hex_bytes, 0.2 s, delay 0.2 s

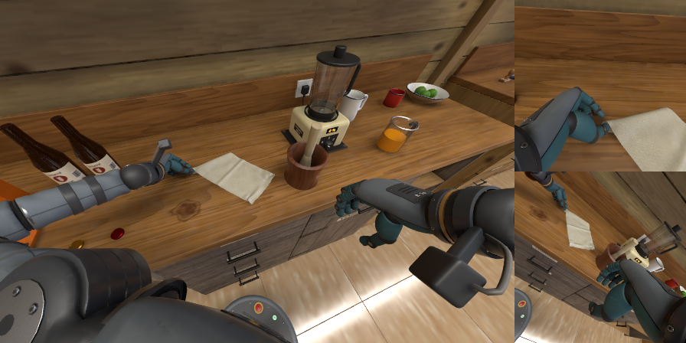R 179 304 132, 0 100 0, -34 0 94, 44, tips 15 18 124, 21 76 125, 4 76 125, -12 77 122, -27 79 109. L -252 474 420, 51 79 35, 60 -3 -80, 5, tips 15 -32 124, 16 -61 125, 6 -44 75, -10 -40 66, -21 -39 60. Camera 489, 0 76 65, 100 0 0

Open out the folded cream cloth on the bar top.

8008008008008008008B380080080080080080080080080080080080080080080080580581173380587AF2A800800800800800800800800800800800800800800800
